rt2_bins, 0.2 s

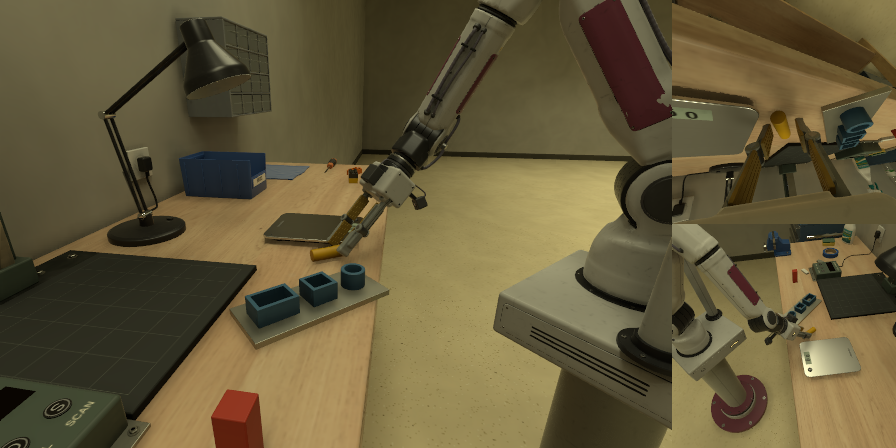R 414 336 34, 13 66 -74, -98 21 1, 40. Camera -123 729 321, 77 -54 -35, -58 -82 0

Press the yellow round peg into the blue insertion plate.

0 128 128 125 128 128 128 184
